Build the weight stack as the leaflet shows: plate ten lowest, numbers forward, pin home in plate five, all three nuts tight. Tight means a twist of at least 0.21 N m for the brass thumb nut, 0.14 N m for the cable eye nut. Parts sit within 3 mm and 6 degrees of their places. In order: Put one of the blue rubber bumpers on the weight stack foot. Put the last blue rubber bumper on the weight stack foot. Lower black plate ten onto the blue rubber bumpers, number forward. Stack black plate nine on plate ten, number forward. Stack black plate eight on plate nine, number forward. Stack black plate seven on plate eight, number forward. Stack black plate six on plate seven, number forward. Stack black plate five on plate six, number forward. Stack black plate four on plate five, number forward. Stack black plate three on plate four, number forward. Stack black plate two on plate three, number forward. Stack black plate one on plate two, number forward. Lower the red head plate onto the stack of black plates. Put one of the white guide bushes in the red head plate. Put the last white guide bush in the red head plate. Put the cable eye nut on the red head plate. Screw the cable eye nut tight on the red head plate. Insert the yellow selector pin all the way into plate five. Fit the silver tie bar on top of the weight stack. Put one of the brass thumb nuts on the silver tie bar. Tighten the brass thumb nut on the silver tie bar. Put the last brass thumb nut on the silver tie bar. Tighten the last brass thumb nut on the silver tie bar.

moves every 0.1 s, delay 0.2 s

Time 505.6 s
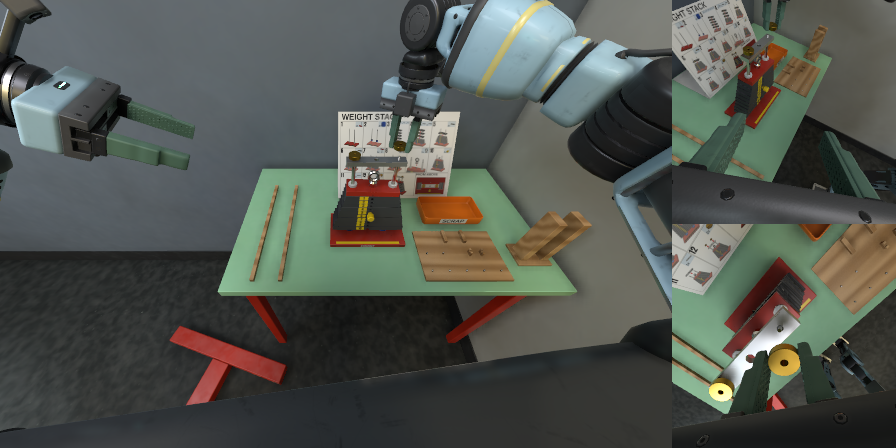C549 R535569370500600499583500445028e580527309 L447541324580554526531501405074e376569267 E493549

R500500501
R502504504
R505507507
R505509508
R504509507501500500500
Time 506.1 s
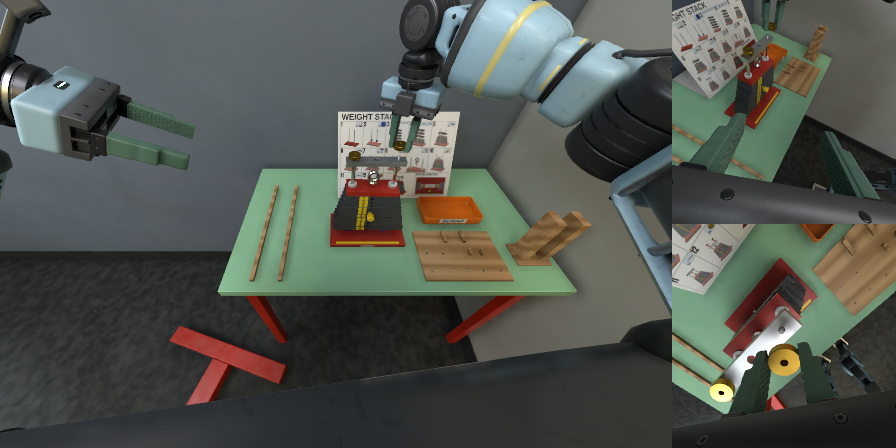C549 R535569371500600500583500445028e579527309 L447541324580554526531501405074e376569267 E493549

R502509503
R501508501
R501507500
R500506500
R500504500
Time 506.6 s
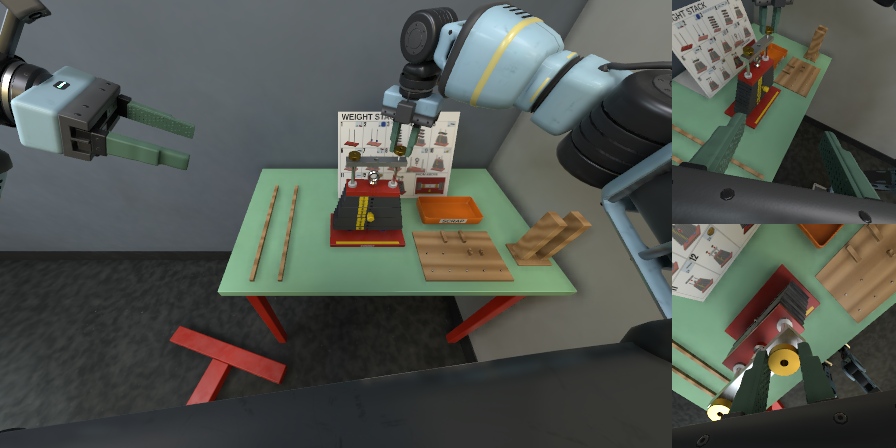C549 R537574374500600500583500445028e579530310 L447541324580554526531501405074e376569267 E493549

hold
hold
hold
R500500500500512500500
R500499500500526500500e499495500
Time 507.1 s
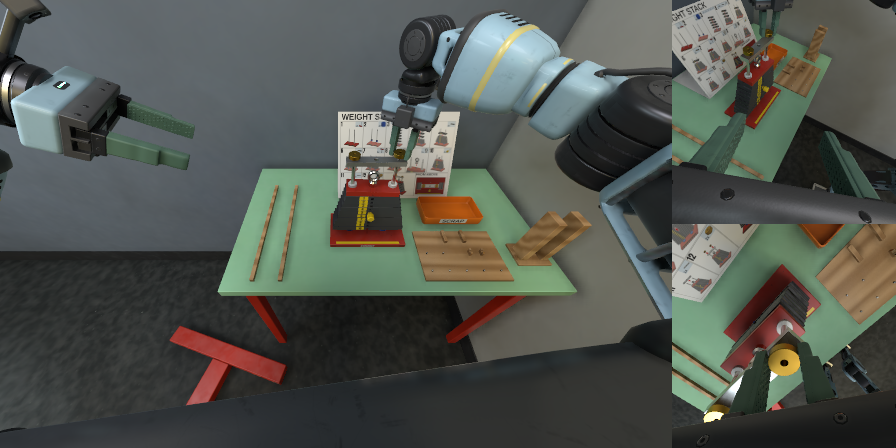C549 R537576374500600500583500445028e579531310 L447541324580554526531501405074e376569267 E493549

R501499500500540500500
R501499500500551500500
R501499499500556500500
R500499499500558500500e500496500
R500499499500558500500
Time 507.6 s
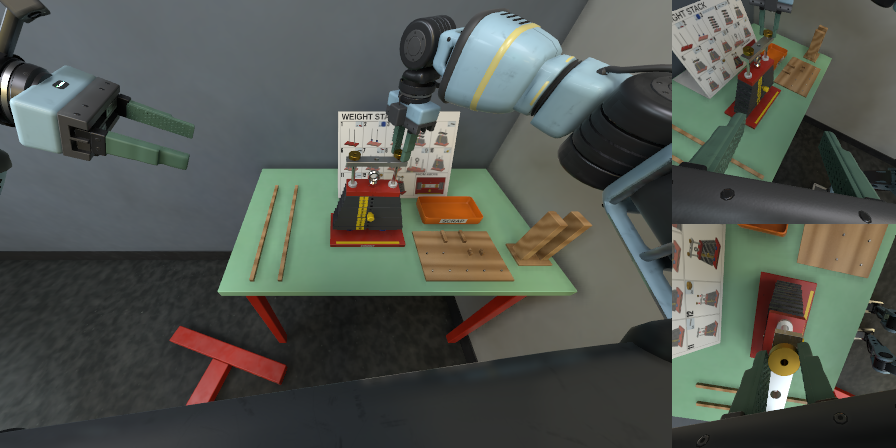C549 R537576374500600500531500405028e580530310 L447541324580554526531501405074e376569267 E493549

R500499499500557500500
R500499499500557500500e499496500
R499499499500558500500
R499499499500558500500
R499499499500557500500e498498501
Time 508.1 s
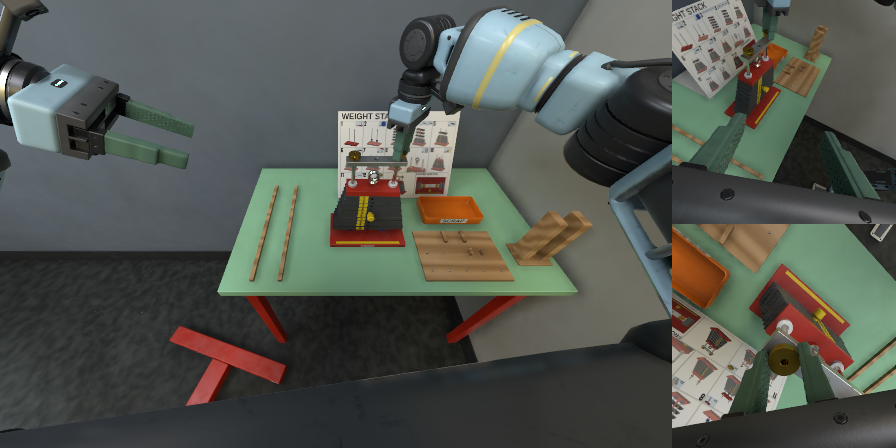C549 R537576373500600500430500428028e580528309 L447540324580554526531501405074e376569267 E493549

R499499500500557500500
R498499500500557500500e498496499
R498499500500557500500
R498499500500558500500
R498499501500558500500e497495499
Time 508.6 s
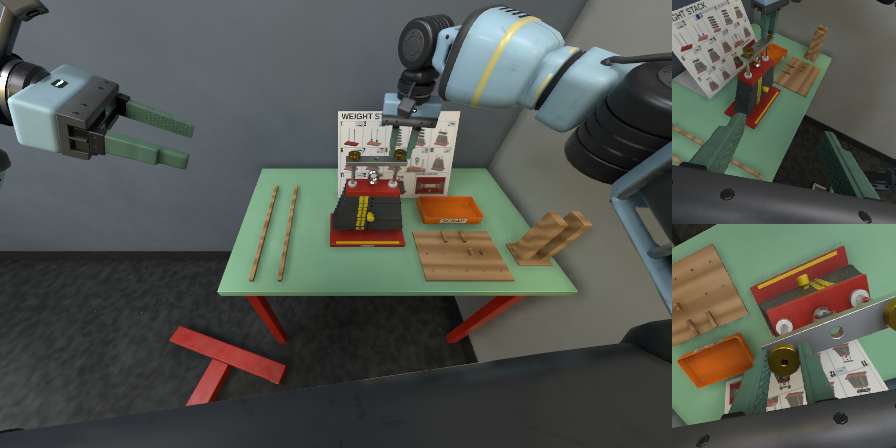C549 R537576373500600500404500527028e579527309 L447540324580554526531501405074e376569267 E493549

R498500501500557500500
R498499501500557500500
R499499501500557500500
R499500501501557500500e500495499
R499500502501556500500
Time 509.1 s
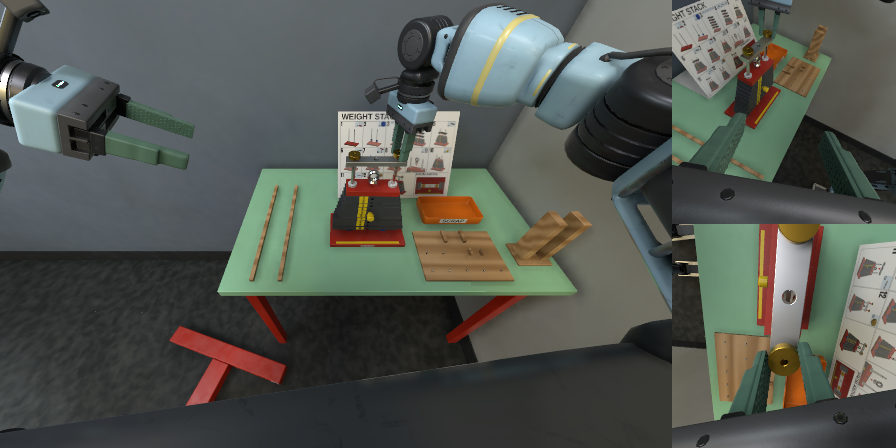C549 R536576374500600500479500598028e578526309 L447541324580554526531501405074e376569267 E493549

R499500502500545500500
R498500501500532500500
R498500501501518500500
hold
hold
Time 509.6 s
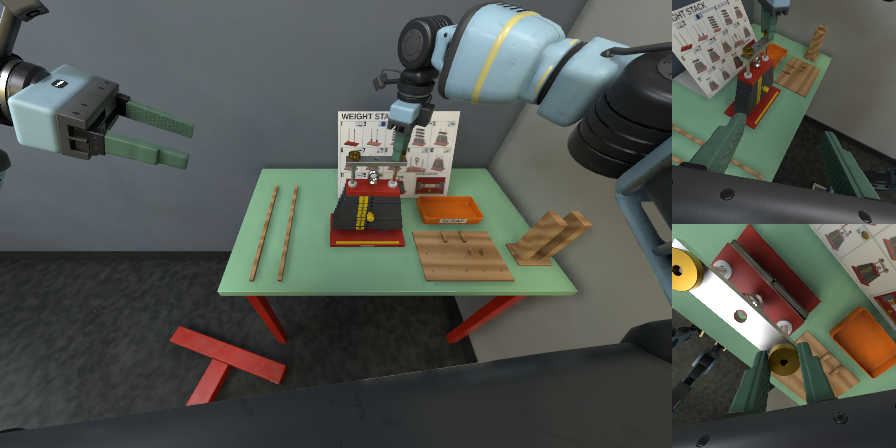C548 R536576374500600500557500582028e577525309 L447540324580554526531501405074e376569267 E493549

hold
R498500501500499500515
R498500501500499500509
hold
hold
R501500500500494500500
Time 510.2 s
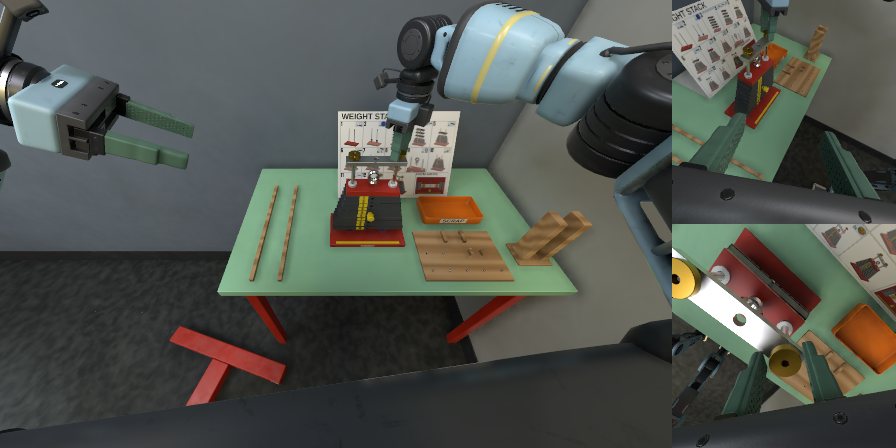C549 R536576374500600500559500581039e577525309 L447540324580554526531501405074e376569267 E493549

R501500500500483500500e500497499
R500499500500469500500
R499499500500456500500
R500501499500449500500
R501501499500446500500
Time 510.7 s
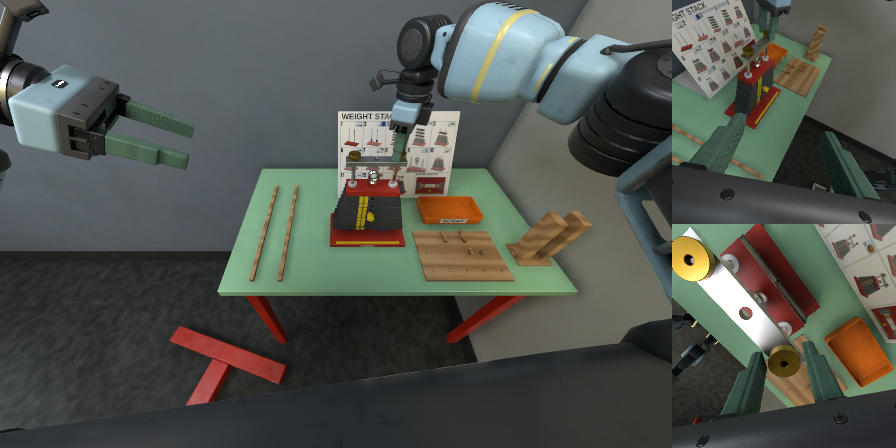C549 R536576374500600500536500593037e577524309 L447540324580554526531501405074e376569267 E493549

R501500499500445500500e502501500
R500500499500445500500
R500499499500446500500
R500500500500446500500e500502501
R501500500500446500500
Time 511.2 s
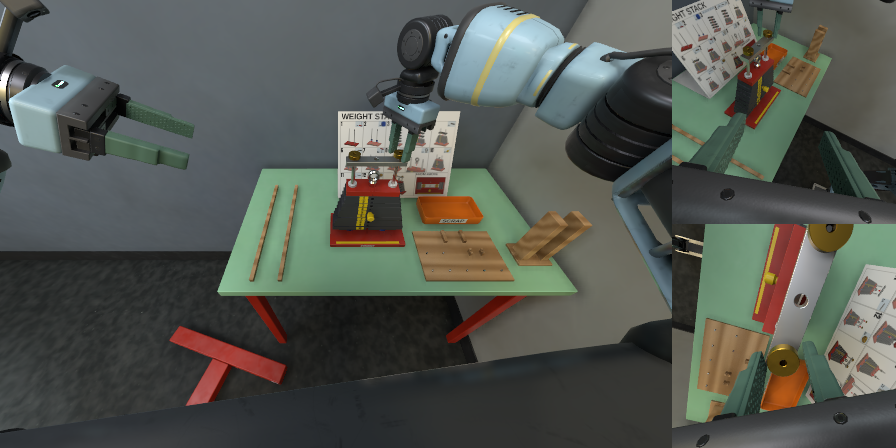C549 R536576373500600500441500581037e578526309 L447541324580554526531501405074e376569267 E493549

R501499500500446500500
R501500500500445500500e500501501
R501500500500445500500
R500500500500446500500
R500501501500446500500e499502501
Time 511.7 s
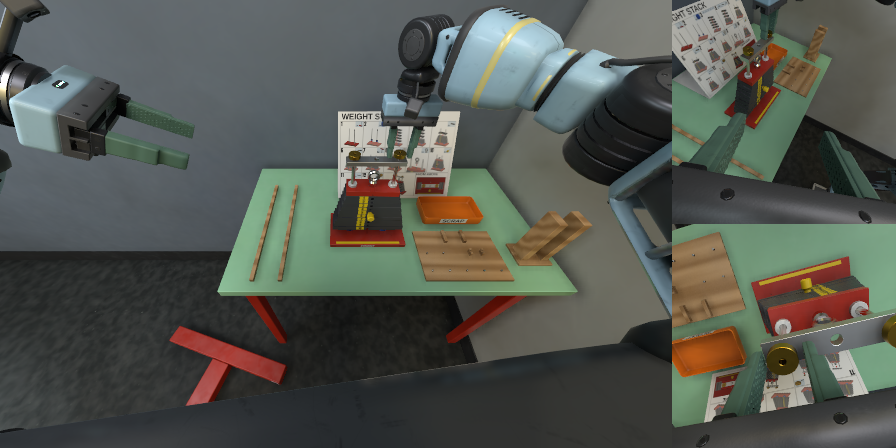C549 R537576373500600500400500492037e579527309 L447541324580554526531501405074e376569267 E493549

R501501501500446499500
R501500500500446499500
R500499500500445500500e500500500
R500501500500445500500
R499500501500446500500
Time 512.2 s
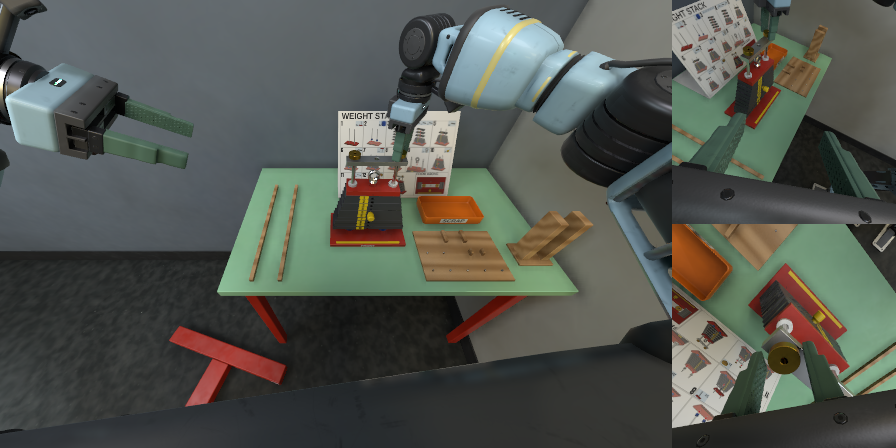C549 R537575373500600500455500411037e579528309 L447540324580554526531501405074e376569267 E493549

R500501500500446500500
R500500500500446500500e500499500
R500500500500445500500
R499499500500445500500
R500500500500446500500
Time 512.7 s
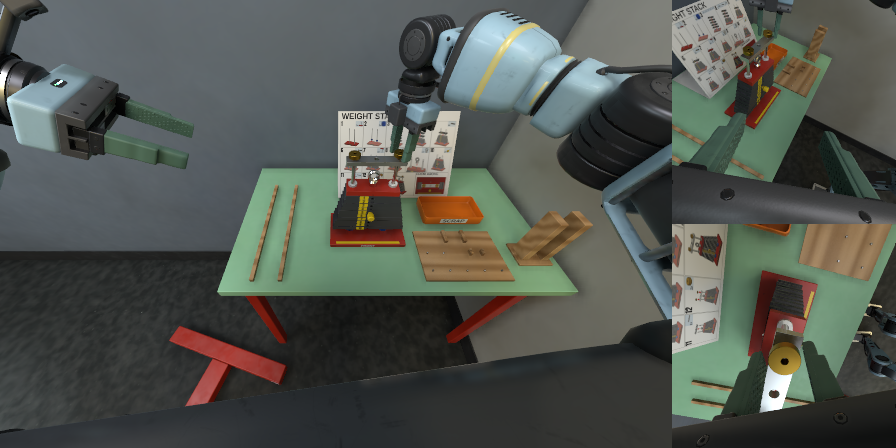C549 R537576373500600500553500415037e579529309 L447540324580554526531501405074e376569267 E493549

R500500500500446500500e500499500
R500500500500445500500
R499499500500451500500
R500500499500463500500
R501500500500477500500
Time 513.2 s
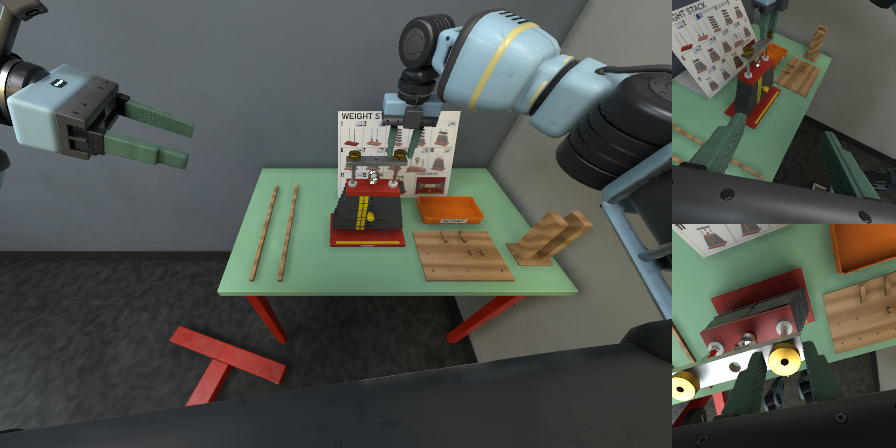C549 R537576374500600500600500502037e579530310 L447540324580554526531501405074e376569267 E493549

R500500500500490500500
R500500500500498500463
hold
hold
hold
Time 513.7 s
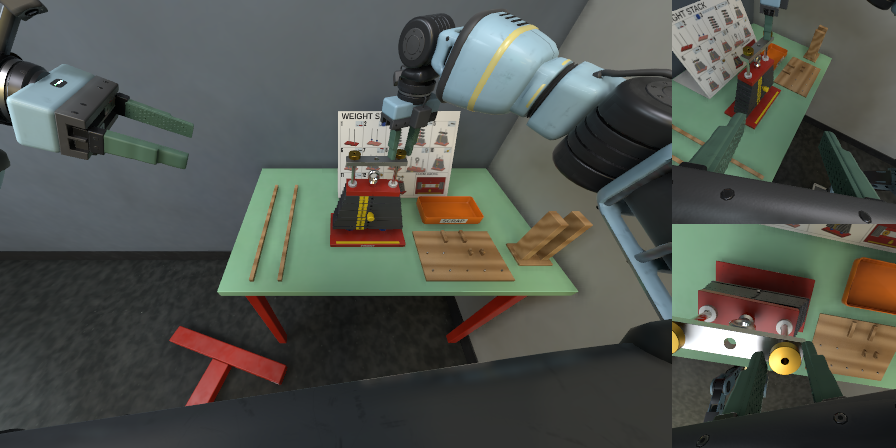C549 R537575373500600500592500539030e579531310 L447540324580554526531501405074e376569267 E493549

R499500500500506500500
R499500500500517500500e501498498
R500501500500531500500
R500501500500544500500
R499501500500552500500e501496498
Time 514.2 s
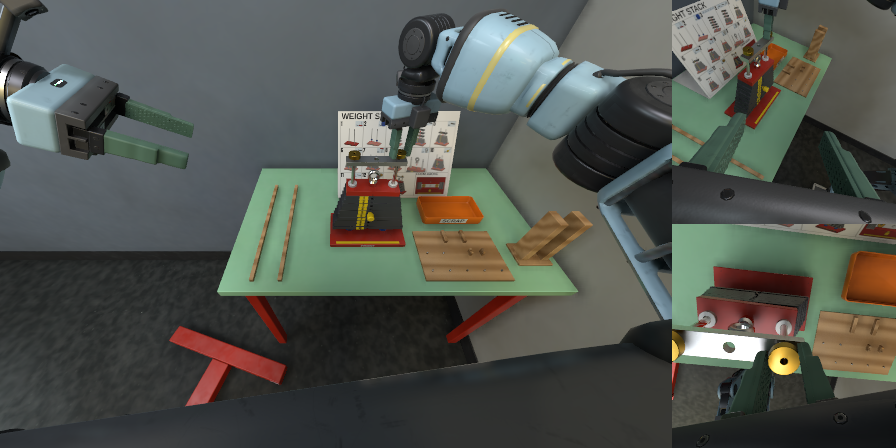C549 R537576374500600500596500528028e579531310 L447540324580554526531501405074e376569267 E493549

R499501501500554500500
R499501501500554500500
R499501501501554500500
R499501501500555500500e500497499
R499501501500555500500
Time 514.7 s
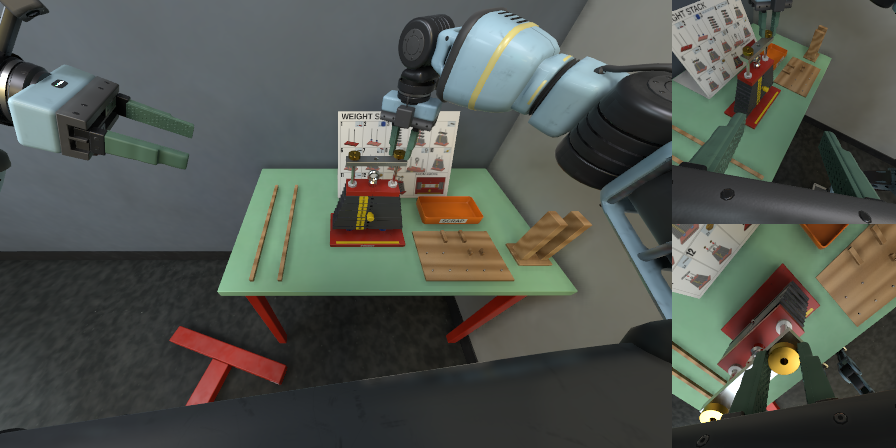C548 R537576374500600500580500440028e579530310 L447540324580554526531501405074e376569267 E493549

R499501501501555500500
R499501501500555500500
R499501501500554500500e500499499
R499501501501554500500
R499501501500555500500
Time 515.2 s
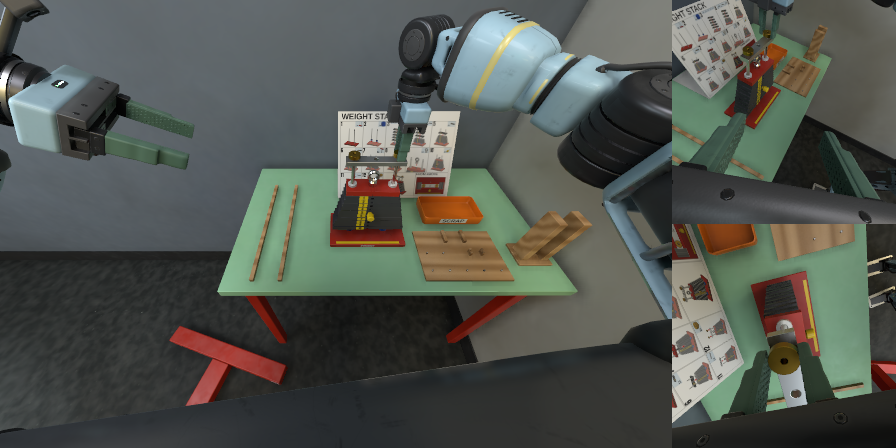C548 R537576374500600500489500401028e579529310 L447540324580554526531501405074e376569267 E493549

R499501501500555500500e499495499
R499501501501554500500
R499501501500554500500
R499501501500555500500
R499501501500555500500e500498499
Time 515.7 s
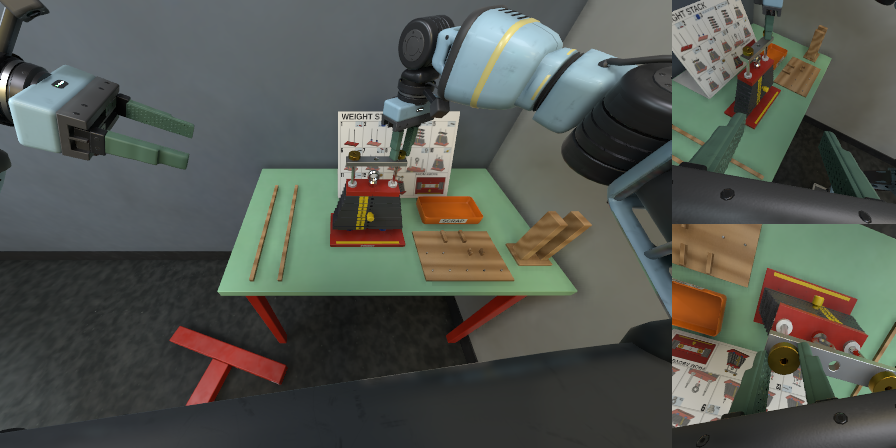C548 R537576374500600500409500458028e579528309 L447540324580554526531501405074e376569267 E493549

R499501501500554500500
R499501501500555500500
R499501501500555500500e500497499
R499501501500555500500
R499501501500554500500
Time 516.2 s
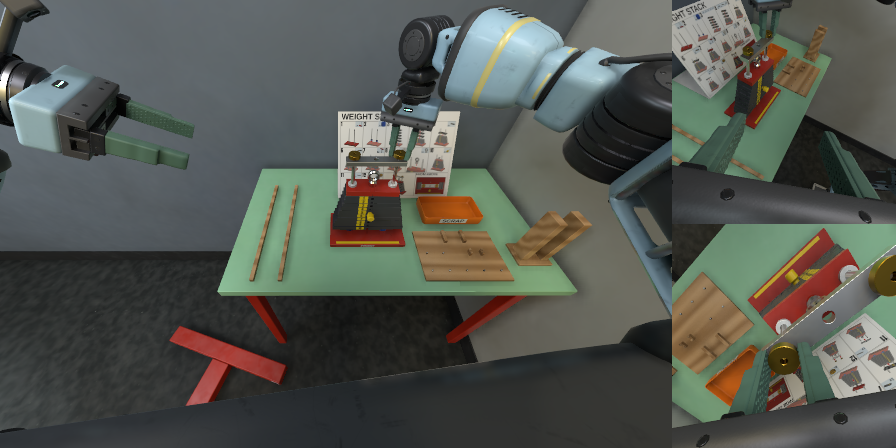C548 R537576374500600499417500556028e578527309 L447540324580554526531501405074e376569267 E493549

R500501501500554500500e500496499
R500501501500555500500
R500501500500555499500
R500501500500548500500
R500501500500537500500e499496500
